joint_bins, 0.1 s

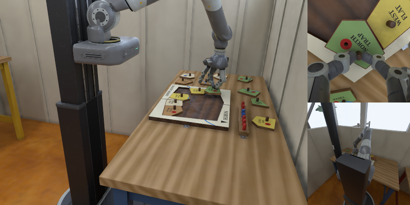R joints -13 60 35 90 -57 51 -80, 527 371 67, -2 1 -100, -68 73 2, 7, tips 0 -16 175, 30 99 175, 0 14 178, -30 100 175. Torso joints 916. Base. Camera 578 -990 517, -27 88 -39, 96 29 1

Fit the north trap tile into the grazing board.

128 128 128 128 128 128 128 0 128 128 128 128 128 128 128 128 128 128 128 128 128 128 128 128
